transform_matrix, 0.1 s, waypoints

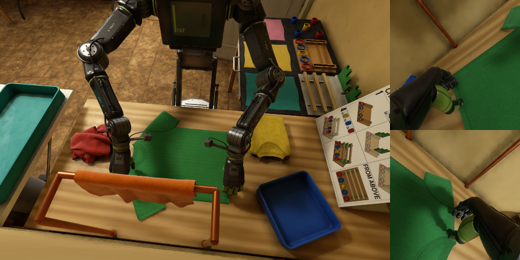R 670 -195 28, 0 0 -100, 100 0 0, 37, tips 15 21 124, 21 72 126, 4 73 125, -12 73 122, -27 75 109. L 671 196 27, 0 0 -100, -100 0 0, 36, tips 15 -21 124, 21 -72 125, 4 -72 126, -12 -73 122, -27 -75 109. Base. Camera 907 92 812, -51 -5 -86, -10 100 0
right matrix: -0.001 1.000 -0.002 0.670 1.000 0.001 -0.001 -0.195 -0.001 -0.002 -1.000 0.028; gripper: 0.037; thumb: 0.015 0.021 0.124; index: 0.021 0.072 0.126; middle: 0.004 0.073 0.125; ring: -0.012 0.073 0.122; little: -0.027 0.075 0.109
left matrix: 0.000 -1.000 -0.003 0.671 -1.000 0.000 -0.001 0.196 0.001 0.003 -1.000 0.027; gripper: 0.036; thumb: 0.015 -0.021 0.124; index: 0.021 -0.072 0.125; middle: 0.004 -0.072 0.126; ring: -0.012 -0.073 0.122; little: -0.027 -0.075 0.109
base: 0.000 0.000 0.000

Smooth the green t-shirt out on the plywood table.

right matrix: 0.000 1.000 -0.001 0.669 1.000 0.000 -0.001 -0.195 -0.001 -0.001 -1.000 0.023; middle: 0.004 0.072 0.124
left matrix: 0.000 -1.000 -0.003 0.671 -1.000 0.000 0.004 0.196 -0.004 0.003 -1.000 0.024; index: 0.021 -0.072 0.126
base: 0.000 0.001 0.000
